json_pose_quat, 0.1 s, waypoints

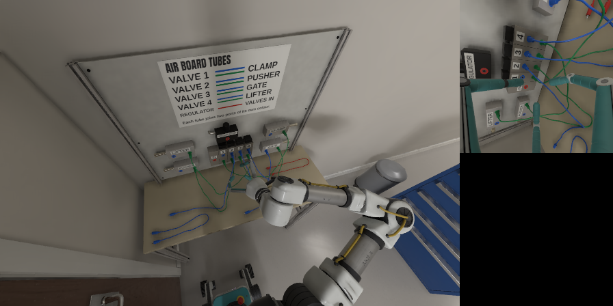R 578 -176 196, 83 12 -54, -55 28 -79, 57, tips 0 -35 181, 31 18 180, -30 18 181. Base. Head -16 53. Camera 218 -29 864, 57 -17 -80, -28 -96 0
{"arm": {"position": [0.578, -0.176, 0.196], "rotation": [0.416, -0.547, 0.685, -0.242], "gripper": 0.057, "thumb": [0.000, -0.035, 0.181], "index": [0.031, 0.018, 0.180], "middle": [-0.030, 0.018, 0.181]}, "base": [0.000, 0.000, 0.000], "head": [-0.287, 0.930]}

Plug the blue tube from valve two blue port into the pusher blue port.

{"arm": {"position": [0.567, -0.176, 0.199], "rotation": [0.392, -0.567, 0.677, -0.257], "thumb": [0.000, -0.034, 0.180], "index": [0.030, 0.018, 0.181]}, "head": [-0.288, 0.931]}
